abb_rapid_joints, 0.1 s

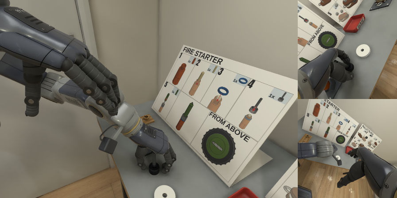R joints -62 63 34 115 -58 -116 -17, 424 -53 283, 0 0 -100, 100 0 0, 96, tips 15 -12 123, 21 106 124, 4 106 125, -13 107 122, -28 104 102. L joints 14 45 -64 78 19 -69 36, 568 6 17, 0 0 -100, -97 26 0, 43, tips 15 -18 124, 24 -75 125, 6 -76 125, -10 -40 67, -22 -39 60. Torso joints 560. Camera 498 -287 421, 16 84 -51, 98 -20 -1
T_ROB_R: MoveAbsJ [-62.1,63.2,33.5,114.6,-58.3,-115.5,-16.9], vmax, fine, tool0;
T_ROB_R: g_MoveTo 96.0;
T_ROB_R: Set_thumb [14.9,-12.0,123.1];
T_ROB_R: Set_index [21.1,105.6,124.2];
T_ROB_R: Set_middle [3.9,106.3,125.3];
T_ROB_R: Set_ring [-12.6,106.7,121.6];
T_ROB_R: Set_little [-28.2,104.3,102.2];
T_ROB_L: MoveAbsJ [14.4,45.4,-64.2,78.2,19.3,-68.6,36.3], vmax, fine, tool0;
T_ROB_L: g_MoveTo 42.5;
T_ROB_L: Set_thumb [14.9,-17.9,124.5];
T_ROB_L: Set_index [23.8,-75.1,125.3];
T_ROB_L: Set_middle [6.2,-75.8,125.3];
T_ROB_L: Set_ring [-10.0,-40.0,66.6];
T_ROB_L: Set_little [-21.5,-38.7,59.7];
Set_torso [559.7];

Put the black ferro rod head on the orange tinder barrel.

T_ROB_L: g_MoveTo 33.1;
T_ROB_L: Set_thumb [14.8,-22.1,124.5];
T_ROB_L: Set_index [23.8,-70.1,125.3];
T_ROB_L: Set_middle [6.2,-71.6,125.3];
T_ROB_L: Set_ring [-10.0,-40.1,66.7];
T_ROB_L: Set_little [-21.3,-38.6,59.6];
